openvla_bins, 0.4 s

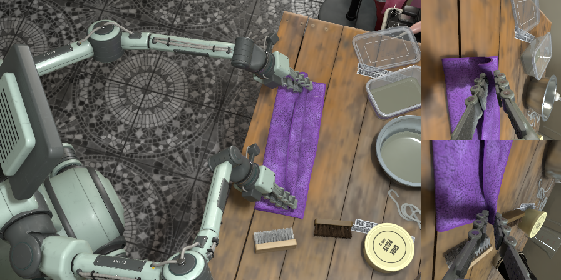R 189 154 1649, 64 44 63, 74 -11 -67, 12. L 246 -144 1781, 69 27 67, 72 -30 -62, 13. Camera 2329, -1 -41 -91

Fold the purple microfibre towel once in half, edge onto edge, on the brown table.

152 128 116 128 127 126 88 158 129 115 129 163 112 88
